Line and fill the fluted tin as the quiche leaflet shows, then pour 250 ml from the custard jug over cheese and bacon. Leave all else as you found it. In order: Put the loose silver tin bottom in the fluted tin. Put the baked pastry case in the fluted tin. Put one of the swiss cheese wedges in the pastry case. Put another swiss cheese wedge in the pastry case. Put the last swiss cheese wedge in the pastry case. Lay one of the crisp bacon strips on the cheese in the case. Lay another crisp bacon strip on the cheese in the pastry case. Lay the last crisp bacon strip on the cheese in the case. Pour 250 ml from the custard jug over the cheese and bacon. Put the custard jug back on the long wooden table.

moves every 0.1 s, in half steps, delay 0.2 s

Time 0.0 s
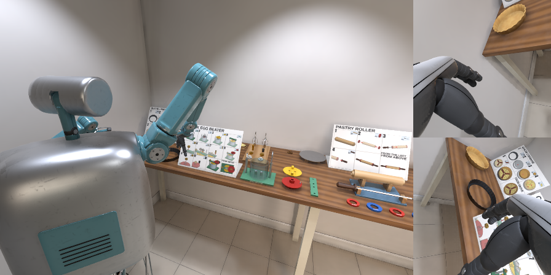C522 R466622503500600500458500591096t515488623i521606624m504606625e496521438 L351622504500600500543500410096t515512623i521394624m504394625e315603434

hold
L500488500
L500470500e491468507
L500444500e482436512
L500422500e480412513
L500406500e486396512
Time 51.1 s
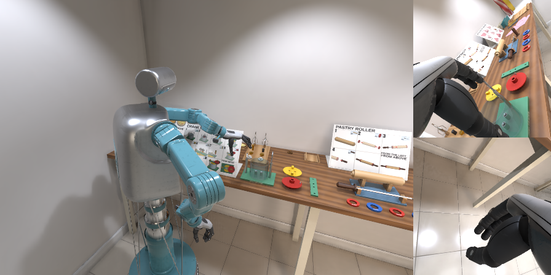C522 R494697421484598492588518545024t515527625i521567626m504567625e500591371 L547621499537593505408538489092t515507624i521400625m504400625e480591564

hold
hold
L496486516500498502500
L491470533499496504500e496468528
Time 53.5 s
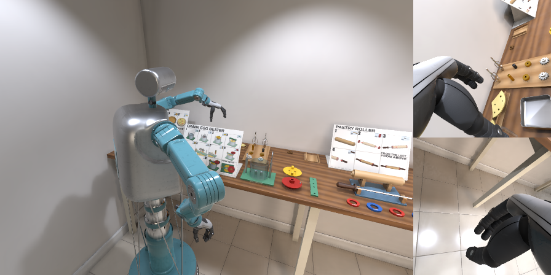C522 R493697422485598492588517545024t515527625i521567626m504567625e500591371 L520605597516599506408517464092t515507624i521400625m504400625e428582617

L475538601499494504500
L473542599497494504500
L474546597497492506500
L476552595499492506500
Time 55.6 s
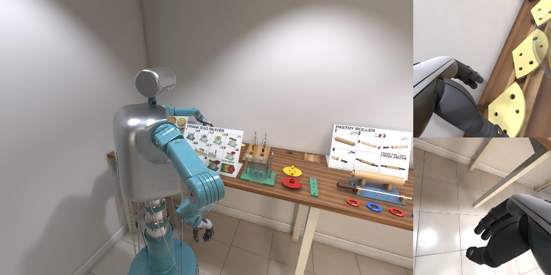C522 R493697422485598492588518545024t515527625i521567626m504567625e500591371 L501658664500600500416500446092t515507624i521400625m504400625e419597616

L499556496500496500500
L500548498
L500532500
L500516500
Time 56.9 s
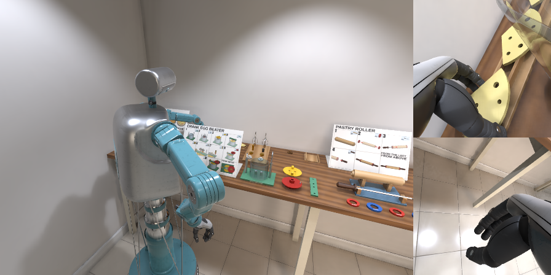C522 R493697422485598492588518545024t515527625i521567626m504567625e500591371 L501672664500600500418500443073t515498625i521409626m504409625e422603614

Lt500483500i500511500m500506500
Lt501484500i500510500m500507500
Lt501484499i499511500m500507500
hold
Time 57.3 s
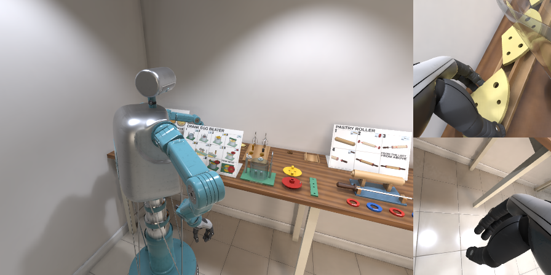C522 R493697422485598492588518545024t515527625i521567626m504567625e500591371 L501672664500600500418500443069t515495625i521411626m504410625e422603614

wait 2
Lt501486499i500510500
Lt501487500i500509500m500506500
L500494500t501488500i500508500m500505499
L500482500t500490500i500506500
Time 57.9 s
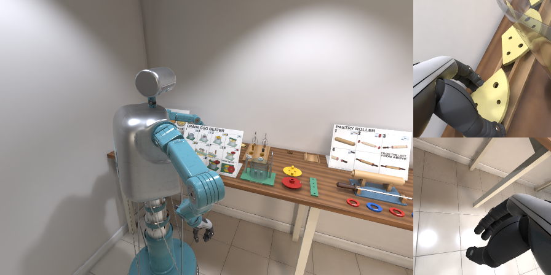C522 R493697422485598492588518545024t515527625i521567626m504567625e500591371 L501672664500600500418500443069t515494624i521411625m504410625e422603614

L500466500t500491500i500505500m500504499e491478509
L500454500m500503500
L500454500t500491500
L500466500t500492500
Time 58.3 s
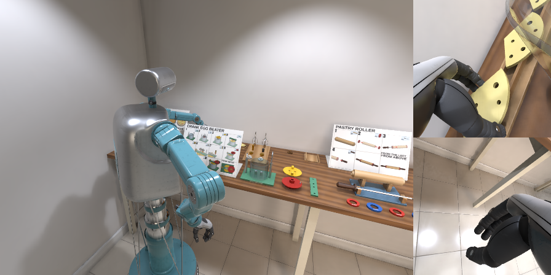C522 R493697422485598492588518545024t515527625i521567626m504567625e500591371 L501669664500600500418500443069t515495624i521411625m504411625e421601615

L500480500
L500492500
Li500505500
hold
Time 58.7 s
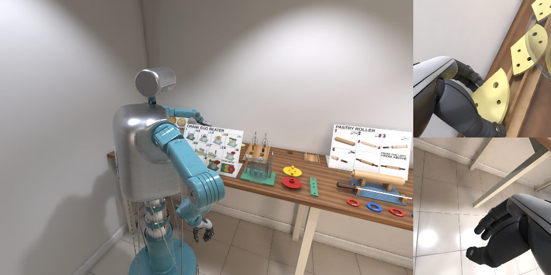C522 R493697422485598492588518545024t515527625i521567626m504567625e500591371 L500661664500600500418500443070t515495624i521411625m504410625e419597616

hold
L500484500
L500466500
L500446500i500504501m500503500
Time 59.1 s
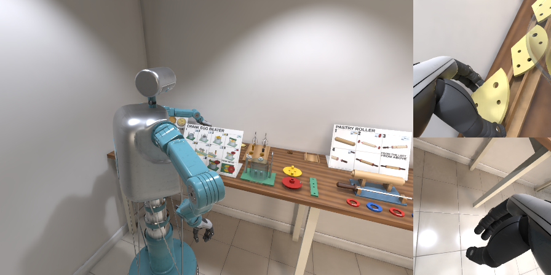C522 R493697422485598492588518545024t515527625i521567626m504567625e500591371 L501661664500600500418500443070t515496624i521411625m504410625e419597616

L500436500t500493501
L500444500
L500464500t500490500i499506500m500504500
L500482500t501484500i499509500m500506500
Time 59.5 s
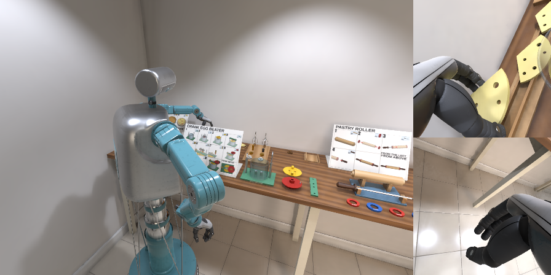C522 R493697422485598492588518545024t515527625i521567626m504567625e500591371 L501651664500600500418500443070t515495624i521411626m504410625e417594617

Li499510500
Lt501484500i500510500
Lt501484499m500506499
R500498500 L500498500
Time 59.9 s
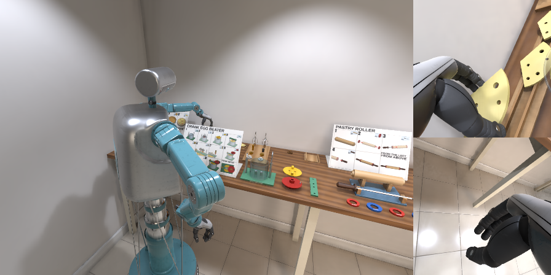C522 R493697422485598492588518545024t515527625i521567626m504567625e500591371 L501646663500600500418500443069t515495625i521411626m504411625e416592618

R500490500e494490497 L500488500e500498498
R500474500e491474495 L500472500e501496492
R498458500e487460494 L498458500e504492488
R500450500e487452492 L498448500t500486500i500508500m500505500e506486487
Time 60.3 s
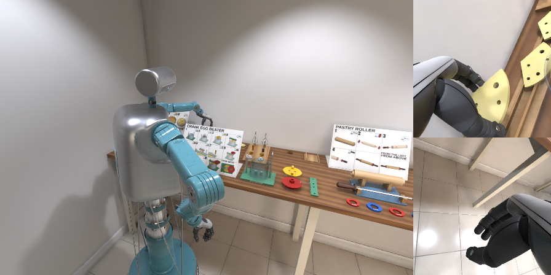C522 R494696422485598492588517545024t515527625i521567626m504567625e499590371 L501645664500600500418500443068t516495625i521411626m504411625e416592617

R500452500e489452494 L500450500t500487500e508482487
R500456500e491456495 L502458500t500488500i500507500e508478487
R500460500e492460497 L502464500e510480487
R500470500e492468497 L500472500e510486485
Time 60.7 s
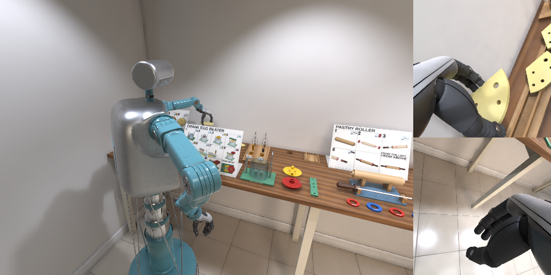C522 R493688422485598492588518545024t515527625i521567626m504567625e497580369 L500636664500600500418500443069t515495625i521411626m504411625e417589615

R502486500e492484499 Le510496485
hold
R500500500
hold
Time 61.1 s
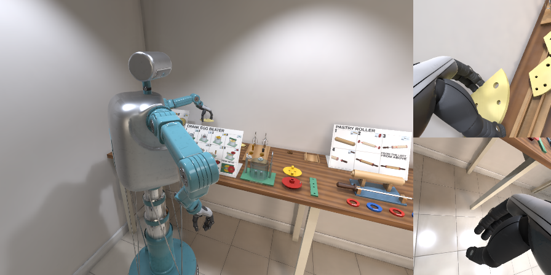C522 R494680422485598492588517545024t515527625i521567626m504567625e495574369 L500629664500600500418500443069t515495625i521411626m504411625e420586612

hold
L500498500 B499500501
B494497508
B483490521
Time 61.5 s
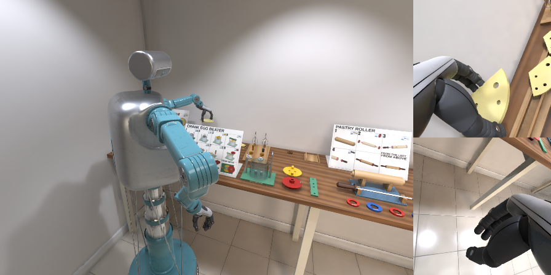C522 R493680422484598492588518545024t515527625i521567626m504567625e495574369 L501629664500600500418500443069t515495625i521411626m504411625e420586612

B471482537
B461475550
B455471558
B452469562
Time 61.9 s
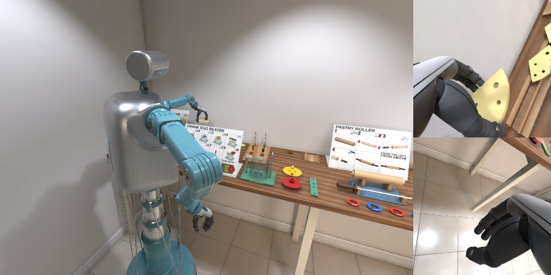C522 R493680420485598491585518550024t515527625i521567626m504567625e498574367 L485630662500600500421499438069t515495625i521411626m504411625e408586605

B453470561
B458473555
R500500500 B466478544
B477485530
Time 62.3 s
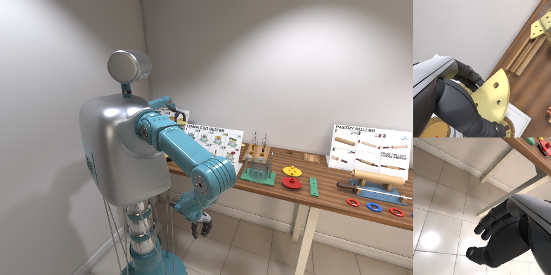C522 R492680411487598488574518565024t515527625i521567626m504567625e507574360 L439629648500600500434500425069t515495625i521411626m504411625e374586578

B489493515
hold
hold
hold
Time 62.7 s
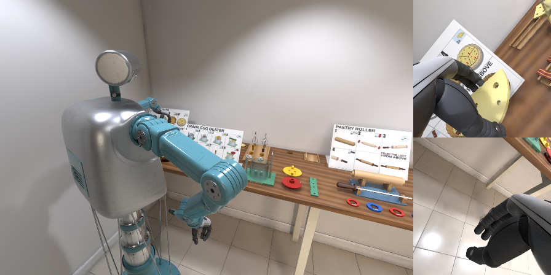C522 R493680406488598487567517572024t515527625i521567626m504567625e512574358 L417628636500600500442500419069t515495625i521411626m504411625e358586560

hold
hold
hold
hold
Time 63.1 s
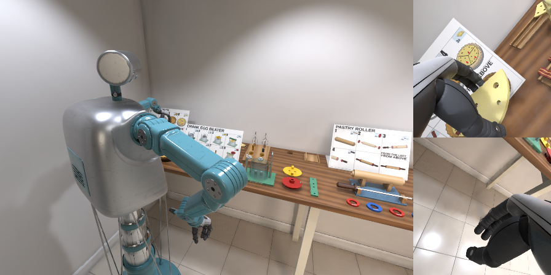C522 R493680407488598487567518572024t515527625i521567626m504567625e512574358 L417629637500600500442500419069t515495625i521411626m504411625e359586561

L504508486500494500500
L509518469500486500500
L514532447500478500500
L518542434500470500500
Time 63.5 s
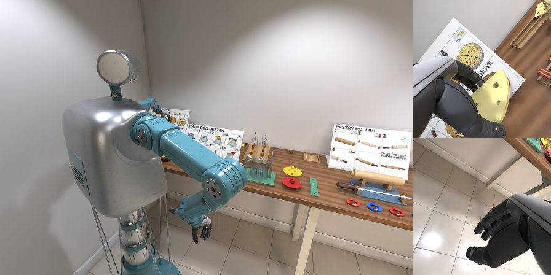C522 R493680407488598487567518572024t515527625i521567626m504567625e512574358 L417629637500600500442500418069t515495625i521411626m504411625e358587561

L522548422500466500500
L522550418498464500500
L522550418498464500500
L522550418498464500500
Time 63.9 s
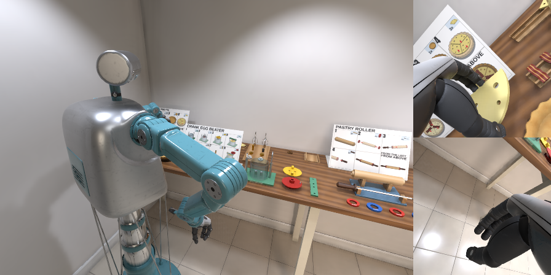C522 R493680407488598487567518572024t515527625i521567626m504567625e512574358 L421638623500600500461500408069t515495625i521411626m504411625e353593557

L522550418500464500500
L524550419500464500500
L524548423498466500500
L520544430498468502500
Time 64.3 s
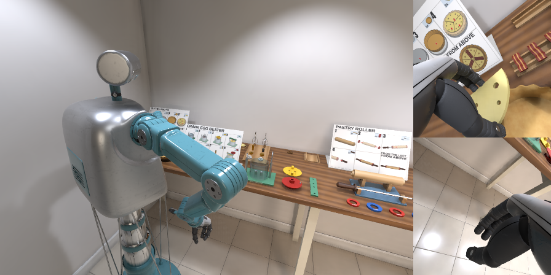C522 R493680407488598487567518572024t515527625i521567626m504567625e512574358 L425647607500600500484500401069t515495625i521411626m504411625e354601552

L514532449500476502500
L509520469500486500500
L504508486
L501502496
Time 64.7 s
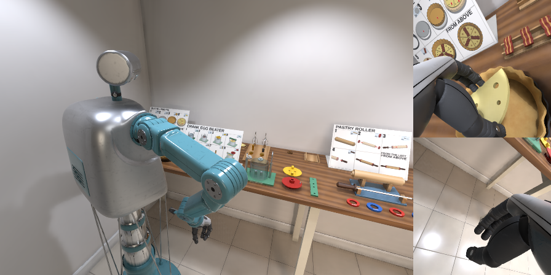C522 R493680407488598487567518572024t515527625i521567626m504567625e512574358 L430657591500600500510500400069t515495625i521411626m504411625e361610547

L500500500500500502500
hold
hold
L500514502
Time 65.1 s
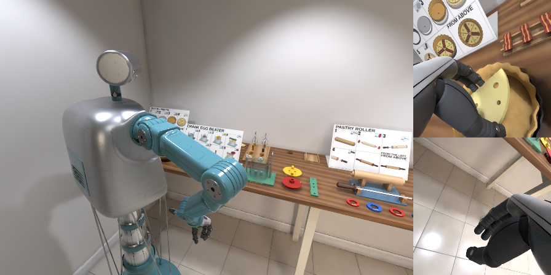C522 R493680407488598487567518572024t515527625i521567626m504567625e512574358 L431658589500600500512500401069t515495625i521411626m504411625e362611546

L501528504500498500500e504502499
L503544505
L505550507500496498500
L503546505
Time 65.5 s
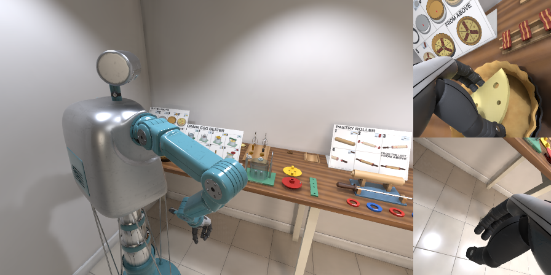C522 R493680407488598487567517572024t515527625i521567626m504567625e512574358 L431661590500600500513500401069t515495625i521411626m504411625e363612546

L502534502
L500526500
L500520500
L500510500
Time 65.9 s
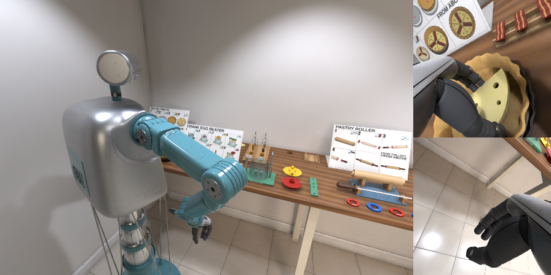C522 R493680407488598487567518572024t515527625i521567626m504567625e512574358 L431670591500600500514500401069t515495625i521411626m504411625e365614544

hold
hold
Lt500494500i500504500m500502500
Lt500501500i500501500m500501500
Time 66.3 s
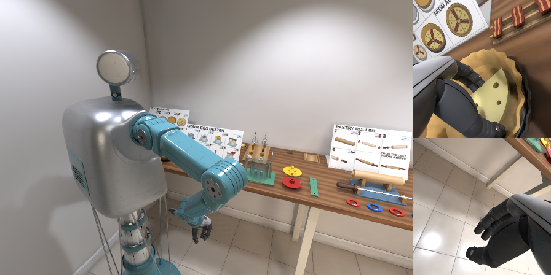C522 R493680407488598487567518572024t515527625i521567626m504567625e512574358 L432673591500600500514500401069t515495625i521411626m504411625e365615543

Li500499500m500499500
Lt500501500i500498500m500498500
Lt500501500i500497500m500497500
Lt500502500i500497500m500497500
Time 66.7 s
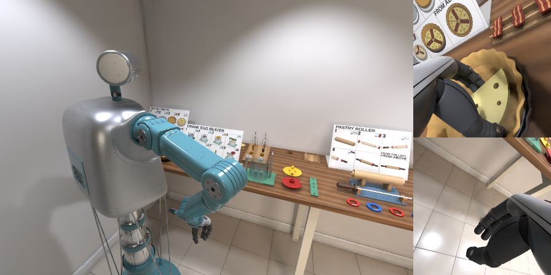C522 R493680407488598487567518572024t515527625i521567626m504567625e512574358 L432673591500600500514500401071t515497624i521411626m504410625e365615543

Li500498500
hold
L500498500494500499500t500501500
L500494500482500497500
L500492502474500498500
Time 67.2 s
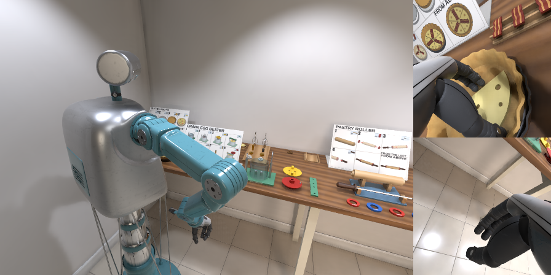C522 R493680407488598487567518572024t515527625i521567626m504567625e512574358 L432673591500600500514500401076t515499624i521408626m504407625e365615543

L500490502468500497500
L500488500464500495500
L500488500464500495500
L500490498468500495500
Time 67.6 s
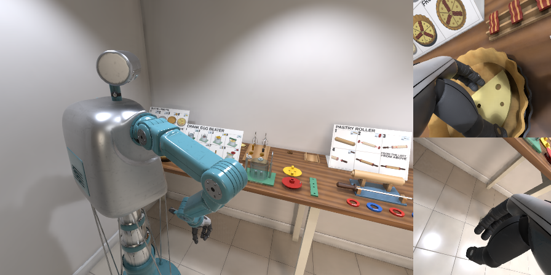C522 R493680407488598487567517572024t515527625i521567626m504567625e512574358 L432671590502599483514483402078t515500624i521407626m504406625e366613545

L501492492474500496500
L499494490484500498500
L501498494
L500492500498500500500
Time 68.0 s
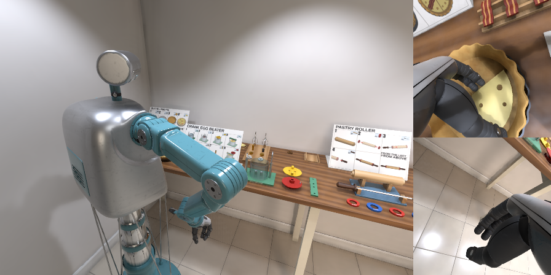C522 R493680407488598487567518572024t515527625i521567626m504567625e512574358 L432669589506592461513461409078t515500624i521407626m504406625e369610548

L500478502
L499460504
L499444504e491480517
L499444504
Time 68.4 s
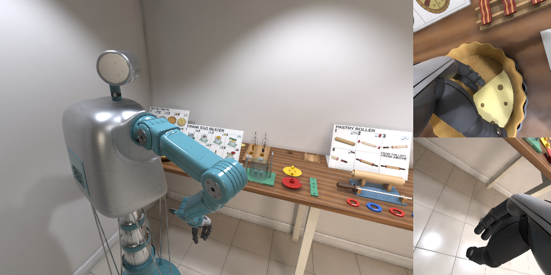C522 R493680407488598487567518572024t515527625i521567626m504567625e512574358 L432667588506591458513458410078t515500624i521407626m504407625e369610548

L500458502
L500476502
hold
hold
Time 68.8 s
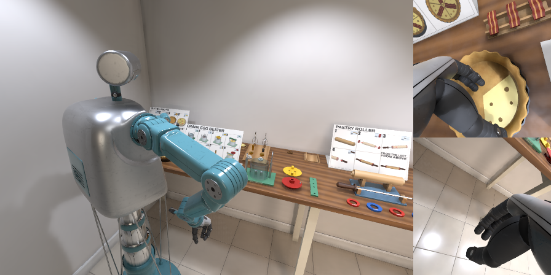C522 R493680407488598487567517572024t515527625i521567626m504567625e512574358 L432656589506591458513458410078t515500624i521407626m504407625e367606551

hold
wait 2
L502500500
hold
hold
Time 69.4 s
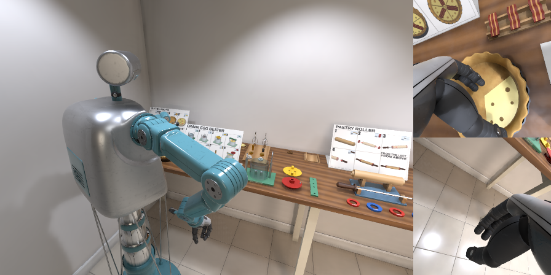C522 R493680407488598487567518572024t515527625i521567626m504567625e512574358 L432655589506591458513458410078t515500624i521407626m504407625e367606551

hold
L500482500t500506500i500494500m500495500
L500460500t500507500i500492500m500493500
L500434500
L500414500
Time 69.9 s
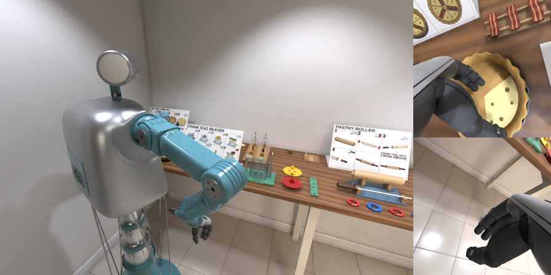C522 R493680407488598487567518572024t515527625i521567626m504567625e512574358 L432655589506591458513458410078t515500624i521407626m504407625e368605552

L500402500
L500398500e504452527
L500398500e499434534
L500400502e495424534
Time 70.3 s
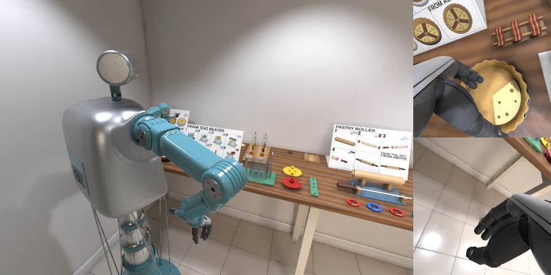C522 R493680407488598487567518572024t515527625i521567626m504567625e512574358 L432639589506591458513458410092t515507624i521399626m504400625e368600555

L500404500e496422530
L500410500e496424526
L500434500e497440518
L500458500e497460510
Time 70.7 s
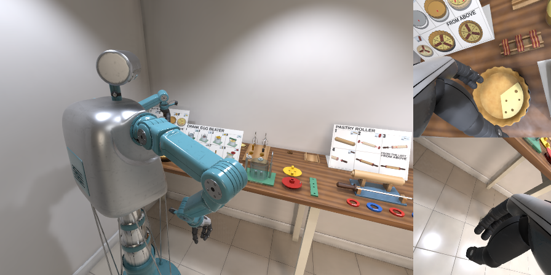C522 R493680407488598487567518572024t515527625i521567626m504567625e512574358 L432615589506591459513458410092t515507624i521399626m504400625e367585562

L500480500
hold
hold
L500500500
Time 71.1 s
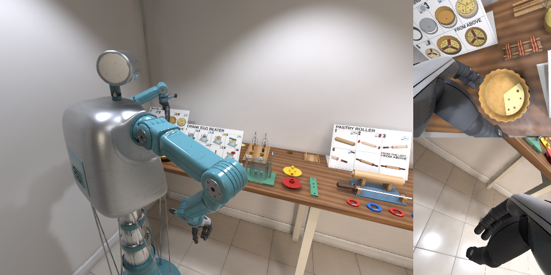C522 R493680407488598487567517572024t515527625i521567626m504567625e512574358 L432605589506591458513458410092t515507624i521399626m504400625e367576565

B501500500
B505498498
B511494494
B520489489
B528485485
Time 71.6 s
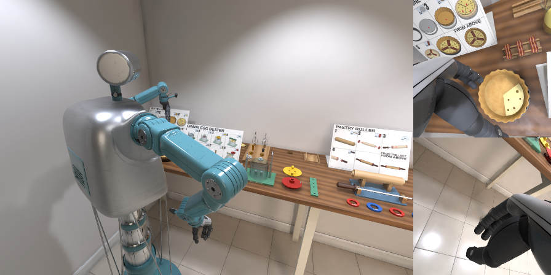C522 R494680407488598487568517572024t515527625i521567626m504567625e513574358 L433605589506591458513458410092t515507624i521399626m504400625e368576565

B535481482
B541478479
B547474476
B551472473
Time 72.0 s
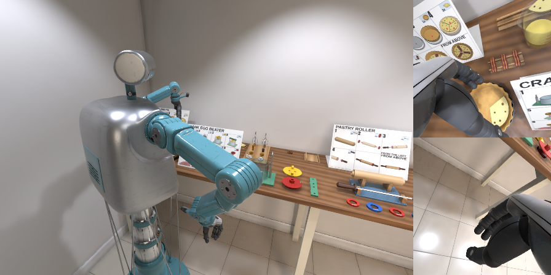C522 R506680408488598488571517568024t515527625i521567626m504567625e521574358 L455605592504591458508458410092t515507624i521399626m504400625e386576571

B555470471
B557468470
B558467469
B559467469
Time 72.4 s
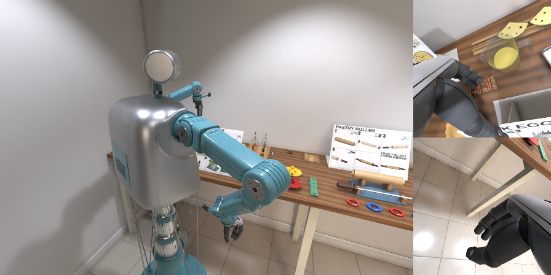C522 R526680407487598489576517563024t515527625i521567626m504567625e539574356 L488605595501591458502458409092t515507624i521399626m504400625e421576580

B558468469
B556469471
B553470472
B549473474
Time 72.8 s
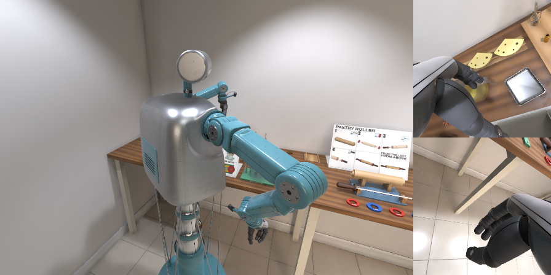C522 R554680404485598490582518554024t515527625i521567626m504567625e558574353 L537605595496591458492458410092t515507624i521399626m504400625e463576586

B543476477
B537479480
B531483484
B524487488
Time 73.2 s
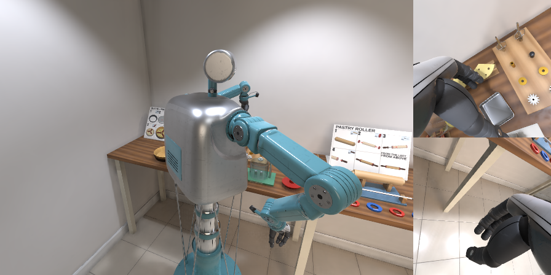C522 R573680400485598491586518548024t515527625i521567626m504567625e575574348 L571605592493591458485458411092t515507624i521399626m504400625e498576589

B516492492
B508496495
hold
hold
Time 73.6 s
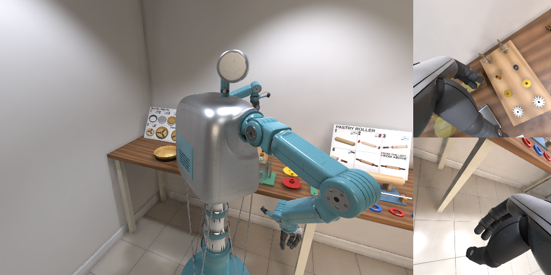C522 R582680398484598492588518545024t515527625i521567626m504567625e583574345 L586605589491591459482458411092t515507624i521399626m504400625e516576589

hold
hold
L502502502
L494512511504506499500e485496506
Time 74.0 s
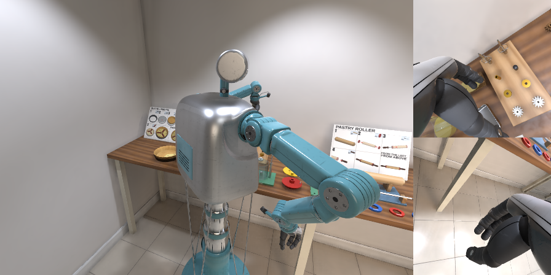C522 R581680398485598492588517545024t515527625i521567626m504567625e583574345 L586605589492591459482458411092t515507624i521399626m504400625e517576589

L489528523506512499500e472494510
L482548540510520498500e456502512
L478564553513526494500
L475572561515528492500
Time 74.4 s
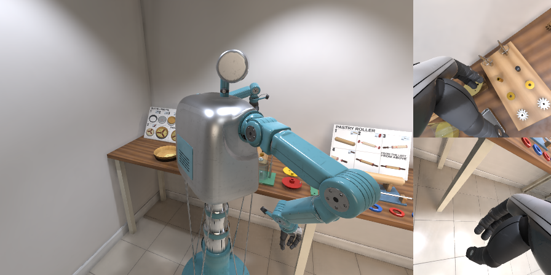C522 R582680398485598492588517545024t515527625i521567626m504567625e583574345 L585609593490592462476461411092t515507624i521399626m504400625e514575590

L473574563517530492500
L473576563517530492500
L473576563516530490500
L473576563516530488500
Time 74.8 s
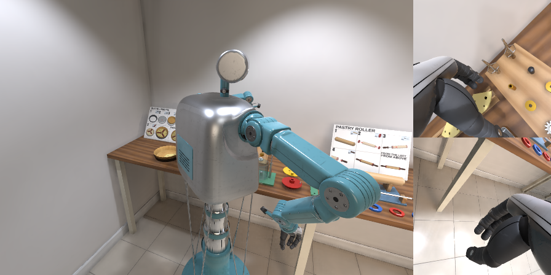C522 R582680398485598492588517545024t515527625i521567626m504567625e583574345 L579625606487596476456472415092t515507624i521399626m504400625e503578591

L473574563516530488500
L473574563514532488500
L471576562512530486500
L471574562512528486500
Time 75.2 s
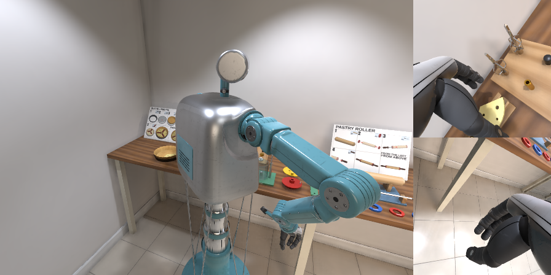C522 R582680398485598492588517545024t515527625i521567626m504567625e583574345 L574639618489599487438484423092t515507624i521399626m504400625e492581591

L473566557512526488500
L482548542510520489500
L488532527505512493500
L494516513
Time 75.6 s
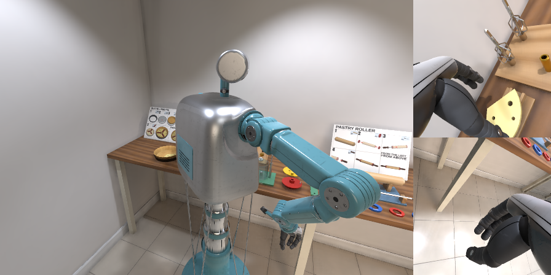C522 R582680398485598492588517545024t515527625i521567626m504567625e583574345 L568654632497600497422496438092t515507624i521399626m504400625e487584590

hold
L500500500500500500500
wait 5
L498500500
hold
hold
